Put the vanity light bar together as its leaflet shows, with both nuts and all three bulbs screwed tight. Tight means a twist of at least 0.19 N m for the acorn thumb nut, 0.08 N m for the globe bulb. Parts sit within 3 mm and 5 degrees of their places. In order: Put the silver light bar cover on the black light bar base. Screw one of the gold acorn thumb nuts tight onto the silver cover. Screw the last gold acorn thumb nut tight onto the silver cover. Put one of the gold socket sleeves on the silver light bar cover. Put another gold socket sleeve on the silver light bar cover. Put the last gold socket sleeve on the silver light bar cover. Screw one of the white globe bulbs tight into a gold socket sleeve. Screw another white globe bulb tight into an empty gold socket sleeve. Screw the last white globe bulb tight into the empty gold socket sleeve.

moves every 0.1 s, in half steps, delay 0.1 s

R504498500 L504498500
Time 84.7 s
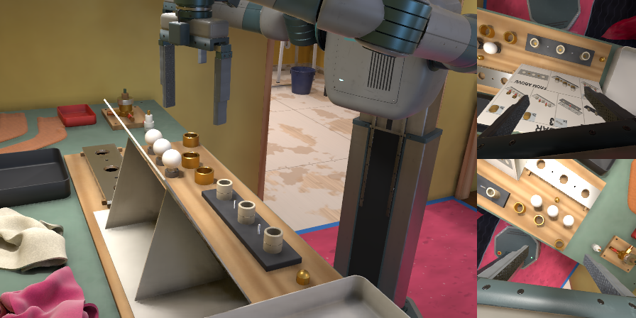C523 R465573591500600500426500567128e464543666 L482573464500600500574500432128e564525448

B500499495
B499496484
B499491468
B498487453
R498500507 B498484441
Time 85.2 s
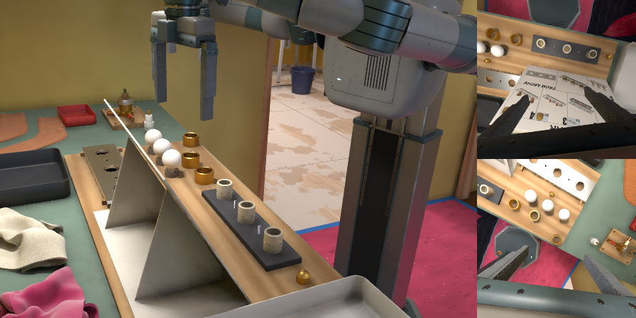C523 R466573601500600500431500572128e468543675 L474573474500600500569500428128e556525451

B497483433
B497482430
B497482431
B497483435
B497485444
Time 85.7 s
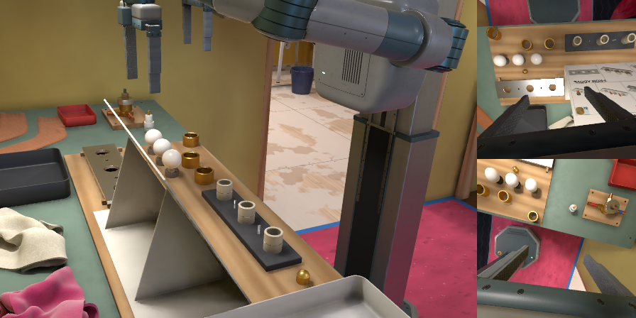C523 R471573644500600500451500587128e490543713 L447573519500600500549500413128e523525474

B498489456
B499493472
B500497487
hold
hold
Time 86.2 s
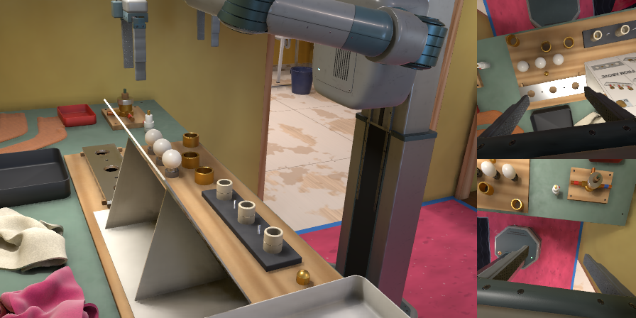C523 R477573663500600500461500592128e507543731 L439573541500600500539499408128e507525491

L503498501
R503498503
hold
hold
hold
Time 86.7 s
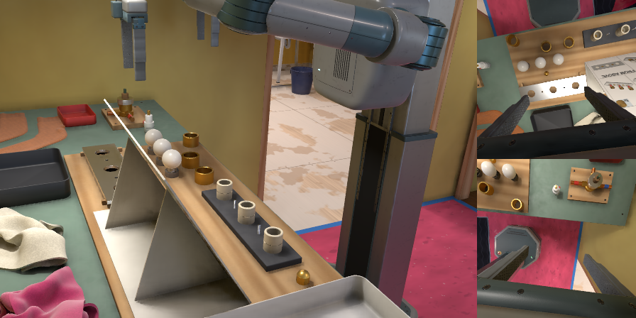C523 R477573662500600500461500592128e507543731 L439573541500600500539500408128e506525491

hold
hold
hold
hold
L501506497500514500500
L496518495500530500500
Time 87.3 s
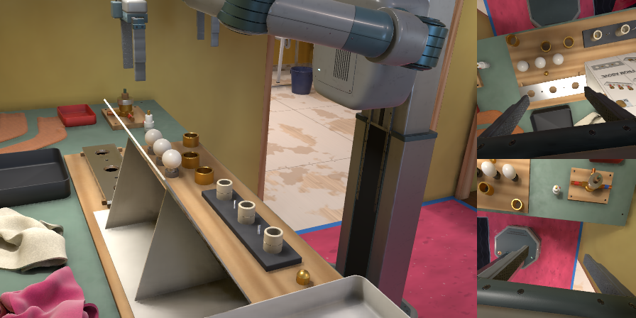C523 R477573662500600500461500592128e507543731 L439573540500600500539500408128e506525491

L487540494500552500500
L481560494500570500500
L475584496500580500500
L473602495500584500488
L469614492501586502500e485564518
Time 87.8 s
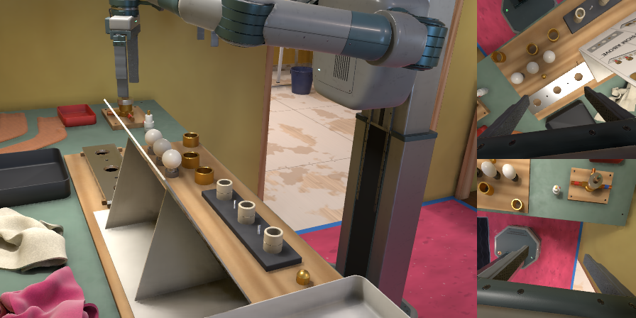C523 R477573662500600500461500592128e507543731 L435585540501600500495500400128e505531492

L466620489501586502500e489564521
L466620489501586502500e487564528
L469618490501586502500e488564532
L474608493501586502500
L478592493499582503500
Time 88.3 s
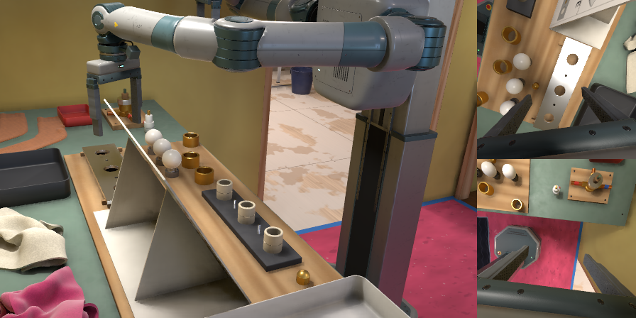C523 R477573662500600500461500592128e507543731 L428611538501600500437501423116e503545497

L486566492499570503500
L493544494499556503500
L498522494501534502500
hold
hold
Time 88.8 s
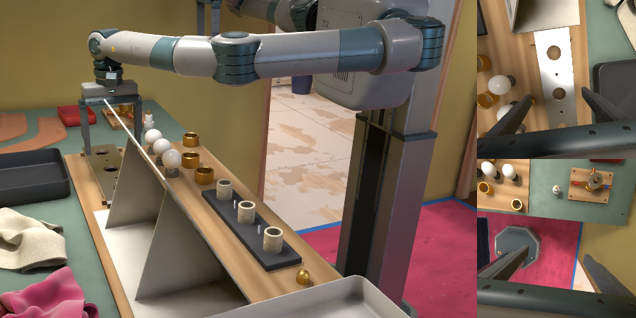C523 R477573662500600500461500592128e507544731 L425623537500600500410500457116e502553500

hold
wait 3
L506496500
L506494500
hold
L504496499
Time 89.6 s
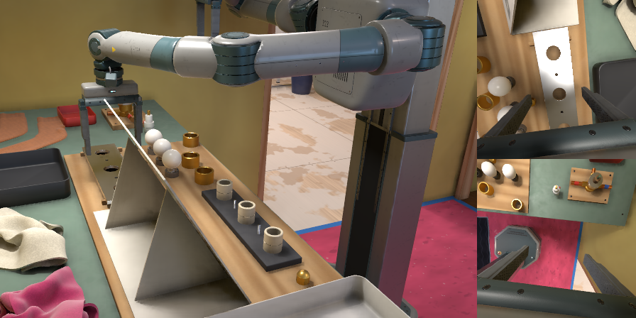C523 R477573662500600500461500592128e507544731 L425623536500600500410500457116e502553499

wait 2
L499508496
L494520496500502500500
L494546496
L497568497
L500576496
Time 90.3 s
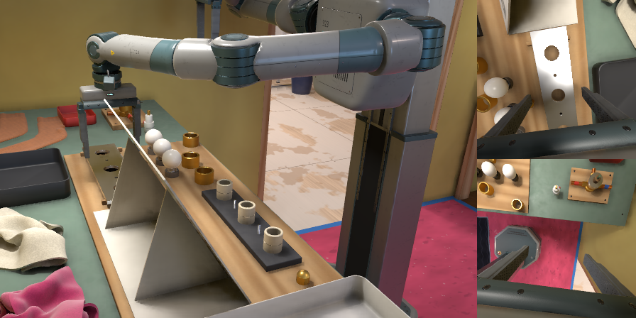C523 R477573662500600500461500592128e507544731 L424626536500600500409500458116e502555501

L501568497
L501552497
L502536499
L502520499
Le500498511
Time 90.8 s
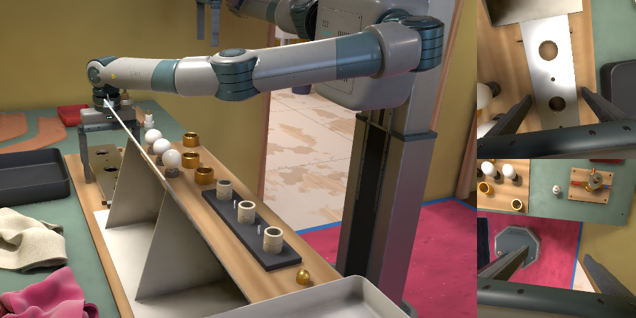C523 R477573662500600500461500592128e506544731 L423640536501600500409501458116e502563504

hold
L504496499500500500470
L504496499500500500500
hold
hold
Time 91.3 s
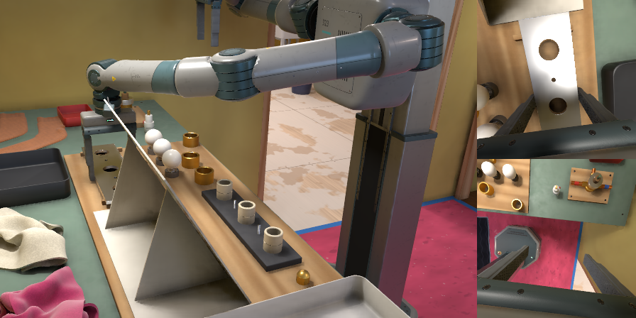C523 R477573662500600500461500592128e507543731 L423641536501600500409500458093e502562505

hold
L504486499
L504472500500500500490
L504446499
L506430498
L505430496
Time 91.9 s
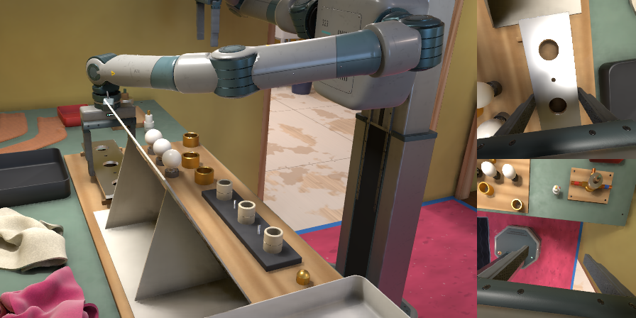C523 R477573662500600500461500592128e507543731 L423636536501600500409500458094e502561504

L506442498
L504464499
hold
hold
L502496499501500502500
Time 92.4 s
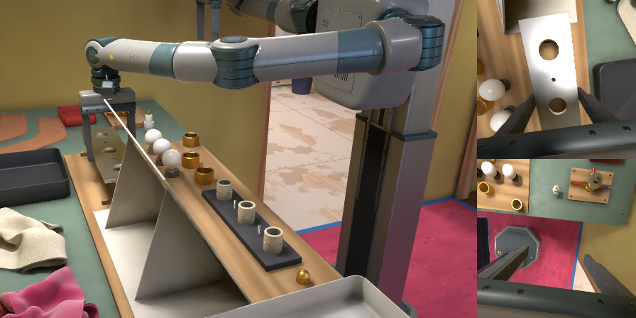C523 R477573662500600500461500592128e507543731 L423627535501600500409501458094e502555502

hold
L504496499
hold
hold
L504484499
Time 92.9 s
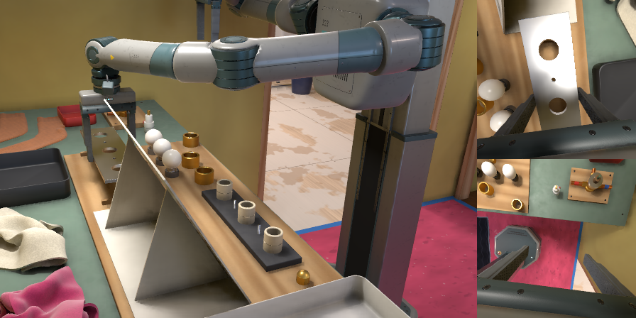C523 R477573662500600500461500592128e507543731 L423628535500600500409500458094e502555501

L506470498
L510440503
L518416508
L534406524e502450482
L551412539e504452477
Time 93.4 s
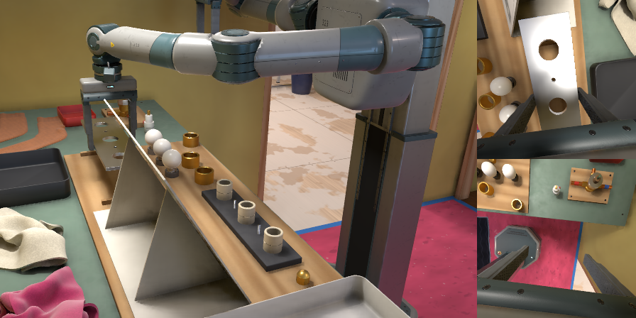C523 R477573662500600500461500592128e507543731 L425618536500600500409500458094e502552499

L574434556e507466472
L592458564e510484469
L604480555e514498458
L610492532e520506446
L618496495e530506425
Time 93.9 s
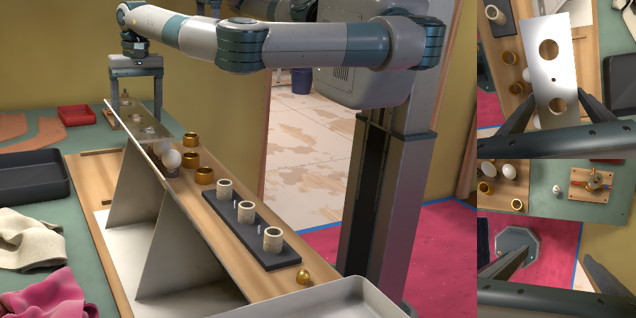C523 R477573662500600500461500592128e507543731 L441607548499600499409499458094e504545491

L621496459
L619496430
L613496413
L605498403
L598498397
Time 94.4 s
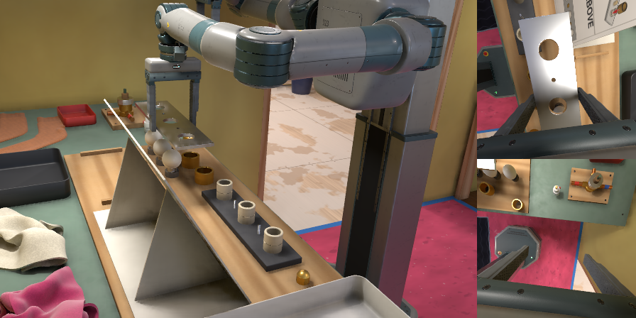C523 R477573662500600500461500592128e507543731 L465607537499600500409499458094e514546471

L594500392
L592500387e594502397
L589498384e599498404
L588496380e606496407
L588496382
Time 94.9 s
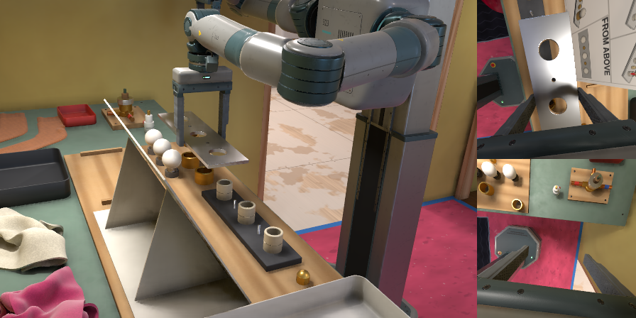C523 R477573662500600500461500592128e507543732 L484607514499600500409499458094e533547448

L589502384
L588512386
L586524387
L584540394
L580556406
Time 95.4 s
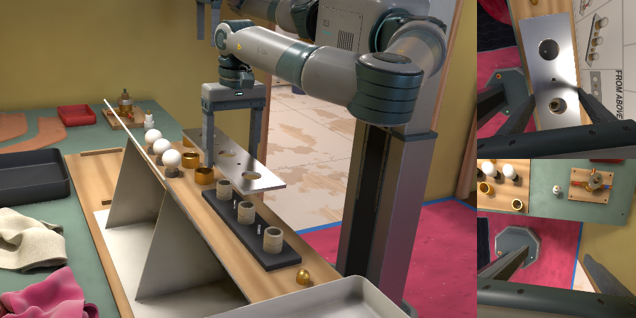C523 R477573662500600500461500592128e507543731 L502610489500600500409500458094e559549430

L565572429
L545578454e564530483
L525566476e535522491
L514548491
L506524498
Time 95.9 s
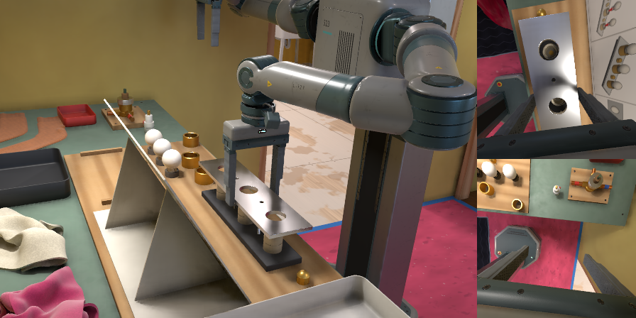C523 R477573662500600500461500592128e507543731 L513625477500600500409500458094e578555424

hold
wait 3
L503498501
L501498502
hold
hold
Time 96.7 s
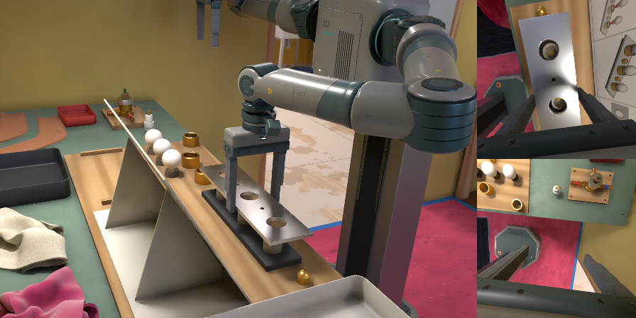C523 R477573662500600500461500592128e507544731 L513627477500600500409500458094e579556424

hold
L496502500
L494508500
L494514500
L498518501
L500522500
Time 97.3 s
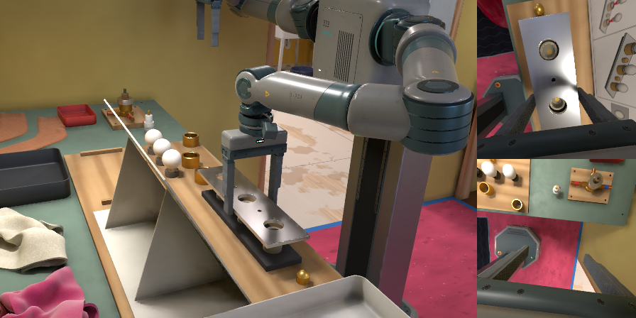C523 R477573662500600500461500592128e507544731 L512629477500600500409500458094e578557424

L503526501
L502530499
L502534499
L500536500
L500534500
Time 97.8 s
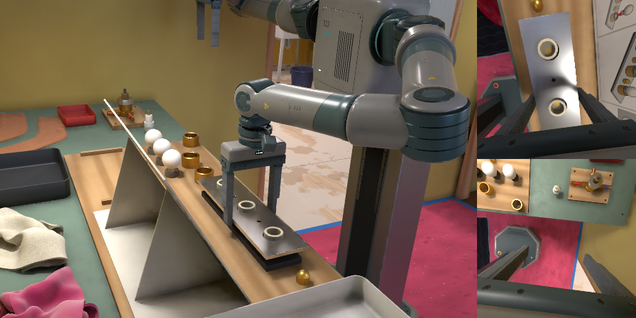C523 R477573662500600500461500592128e507544731 L512636477500600500409500458094e578560424

L500528500
L500518500
L500510500
hold
hold
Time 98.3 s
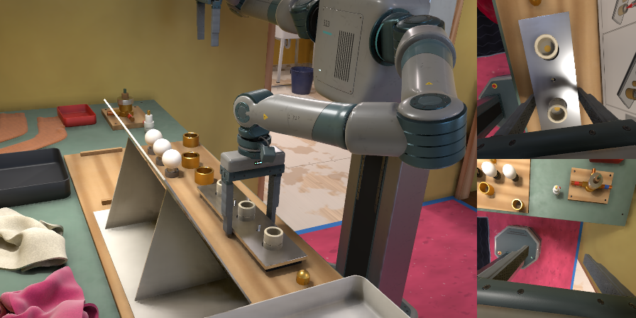C523 R477573662500600500461500592128e507544731 L512640477500600500409500458094e578563425

hold
L500506500500502500516
hold
hold
hold
L504490500
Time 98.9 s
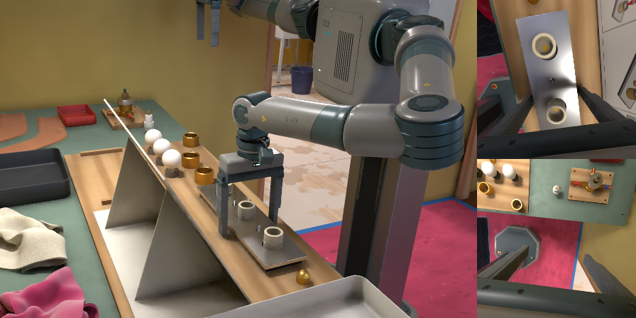C523 R477573662500600500461500592128e507544731 L511642477501600500409501458110e577563425

L504480499
L504460494
L506436487
L517420470
L530418448
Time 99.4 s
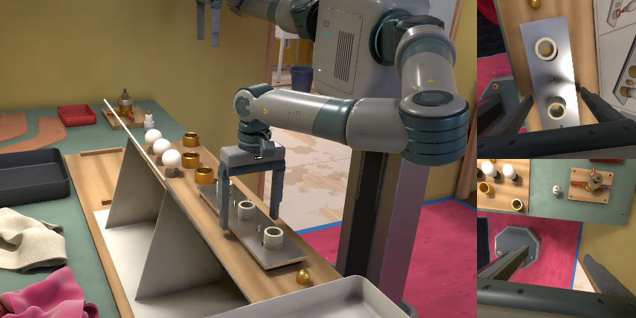C523 R477573662500600500461500592128e507544731 L512636476500600500409500458110e578561424

L542430425500496500500
L553448406500490500500e594464482
Re497500499 L561468394500482500460e605470484
L565484388500476500460e609474489
L569498387500472500460
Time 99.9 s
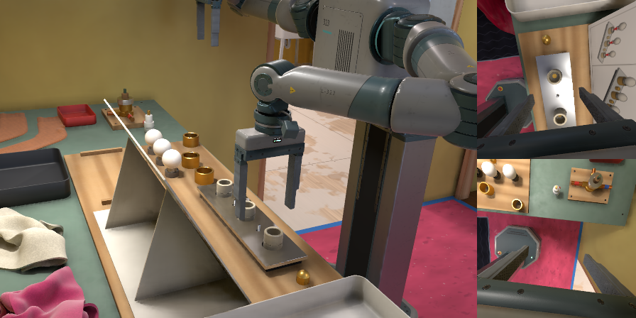C523 R477573662500600500461500592128e507542732 L520622461500600500411500454089e595552421

L567506388500470500474
L562520398500470500500
L553538414498472501500
L537544439498474501500
L521540464497476499500
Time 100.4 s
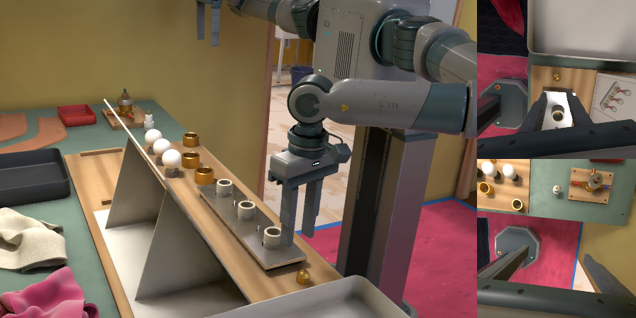C523 R477573662500600500461500592128e507544731 L533625438500600501423500436044e617550420

L509528484499480498500
hold
hold
hold
hold
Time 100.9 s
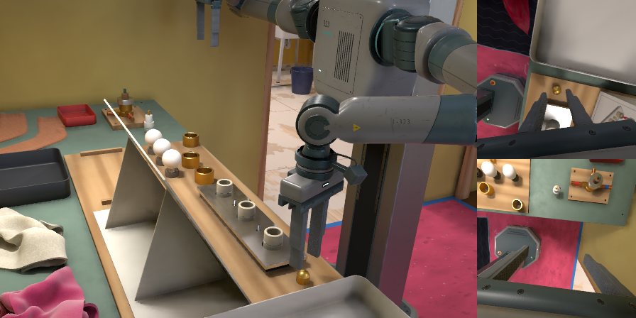C523 R477573662500600500461500592128e507544731 L536631433501600500431501427044e619552421

L502508499
L504520499
L503536497
L501546497
L502544499
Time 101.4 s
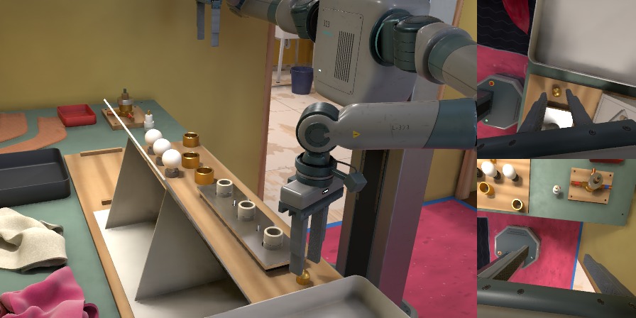C523 R477573662500600500461500592128e507544731 L536635433501600500431501427044e619552421

L501536502
L501520502
hold
hold
L502498499499500503472
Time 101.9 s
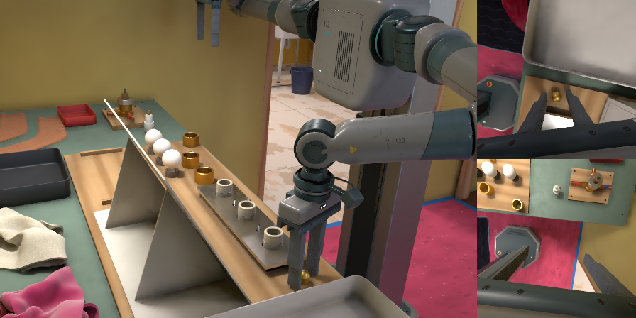C523 R477573662500600500461500592128e507544731 L536641433501600500431501427044e618554421

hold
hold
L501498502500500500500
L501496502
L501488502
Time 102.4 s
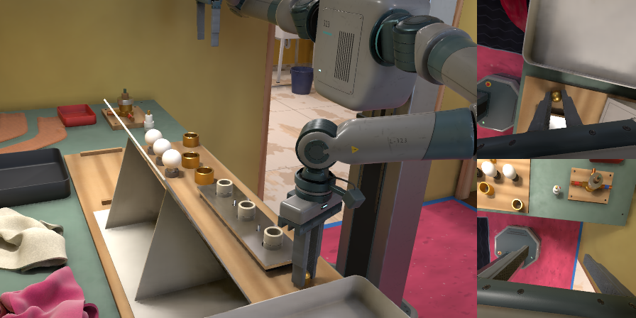C523 R477573662500600500461500592128e507544731 L536641433500600500431500427023e618554421

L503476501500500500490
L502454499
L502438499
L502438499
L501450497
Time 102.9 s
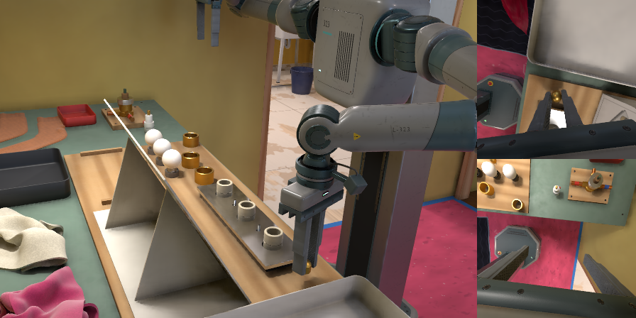C523 R477573662500600500461500592128e507544731 L536633433500600500431500427024e619553421

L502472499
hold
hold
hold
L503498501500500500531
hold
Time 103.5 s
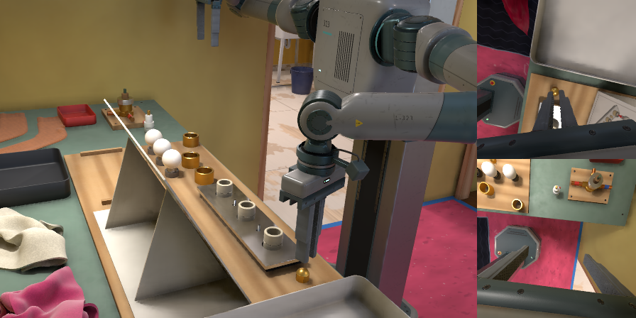C523 R477573662500600500461500592128e507544731 L536629433500600500431500427013e620551421

hold
hold
L501500502
L501506508
L501514515
L501530515e491502499
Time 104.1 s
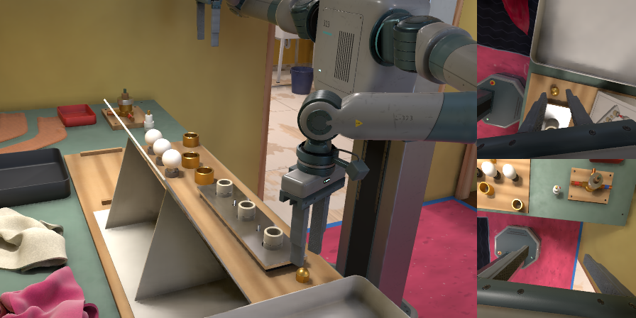C523 R477573662500600500461500592128e507544731 L536629433500600500431500427044e620552421

L501544508
L501550502
L502548499
L502538499
L503526501
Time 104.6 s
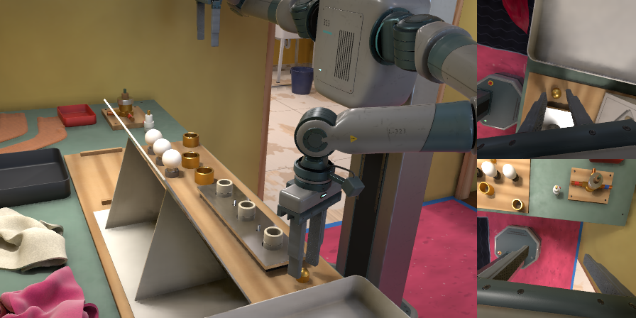C523 R477573662500600500461500592128e507543731 L536638434500600500431500427044e618553421

L503514501
L503506501
hold
L503498501500500500471
hold
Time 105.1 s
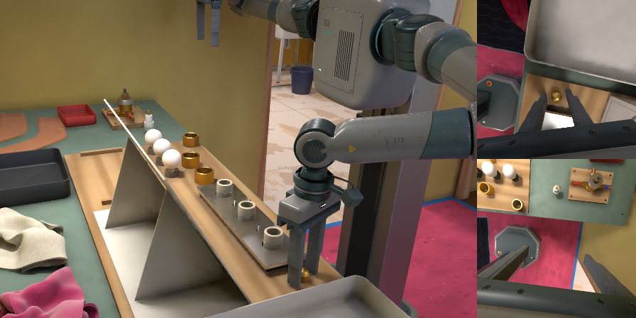C523 R477573662500600500461500592128e507543731 L536641435500600500431500427044e618554421

hold
L500498500
L500496500
L500486500
L503472501
L503452501
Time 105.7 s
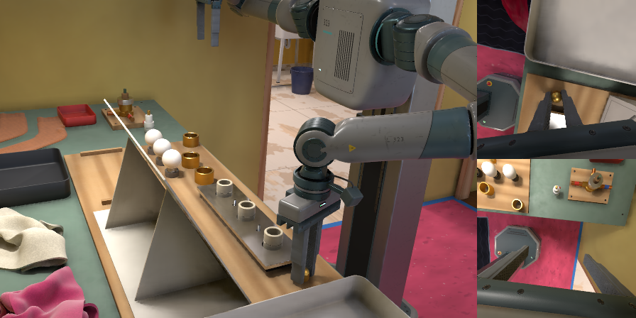C523 R477573662500600500461500592128e507543731 L536640434500600500431500427023e617554421

L503438503
L501440504
L501452504
L501472502
hold
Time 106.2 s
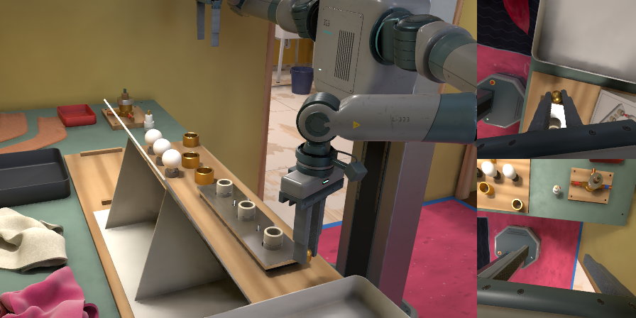C523 R477573662500600500461500592128e507543731 L536630435500600500431500427023e619551421

hold
hold
L501490502500478500500
L500484504500454500500
L494476513500420500500
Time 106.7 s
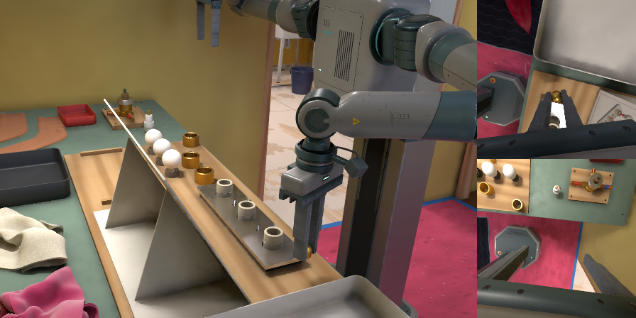C523 R477573662500600500461500592128e507543731 L536628435500600500436500423023e619551421

L488472524500396500500
L479472540500384500500e464496496
L471476554500382500500e454494496
L465482566500384500500
L461490572500386500500
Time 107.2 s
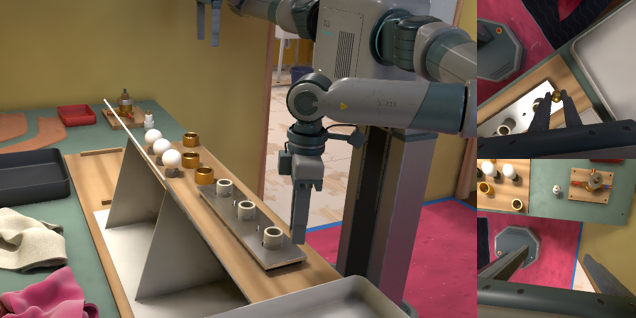C523 R477573662500600500461500592128e507543731 L532623442500600500507500400023e615551420

L458496577500388500500
L456500578500386500500
L456504578501386502500
L459510573501382502500
L463516567501380502500e429518509
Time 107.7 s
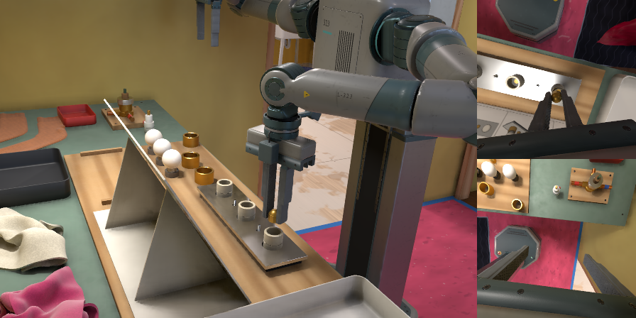C523 R477573662500600500461500592128e507543731 L522623458500600499579499439023e600553420

L468524557501376502500e436520511
L474530546501372502500e448522511
L485530529501384502500e470520507
L495526515500404500500
L500516504500438500500
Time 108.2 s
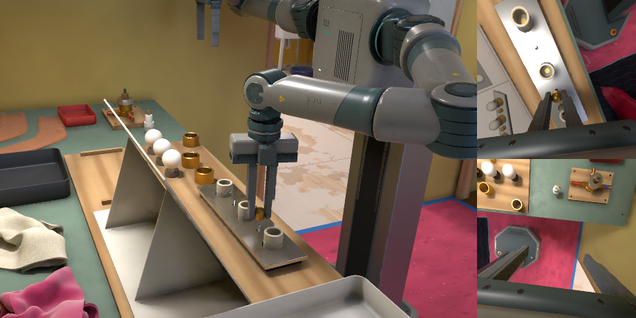C523 R477573662500600500461500592128e507543731 L516629468500600499597500523023e587557422

L501506502501468502500
L502500499501488502500
hold
hold
hold
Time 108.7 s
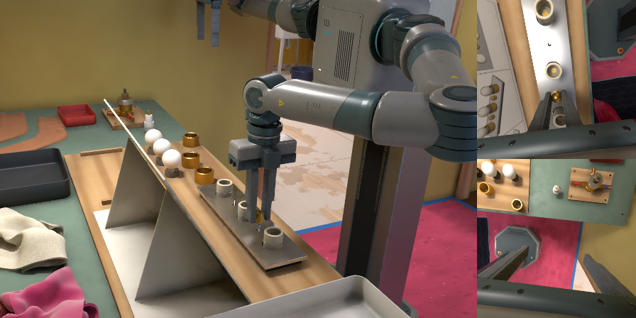C523 R477573662500600500461500592128e507543731 L516630469500600500590500543023e587559422

L504504499
L506508500
L506512500
L506514500
L504516499
L502518499
